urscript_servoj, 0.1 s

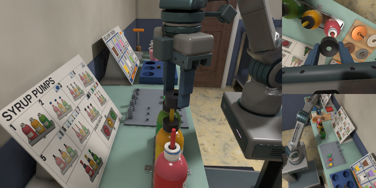R joints -20 31 43 72 -20 84 -149, 439 426 1088, 0 -1 -100, -50 87 0, 42. Torso joints 455. Camera 472 777 1265, 9 -89 -45, -100 -10 0
servoj([-0.3523, 0.5429, 0.7529, 1.2609, -0.3540, 1.4616, -2.5971])
rq_move(159)
set_torso([0.455])

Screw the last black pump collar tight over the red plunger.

servoj([-0.3550, 0.5874, 0.7751, 1.3233, -0.3960, 1.3674, -2.6935])
rq_move(252)
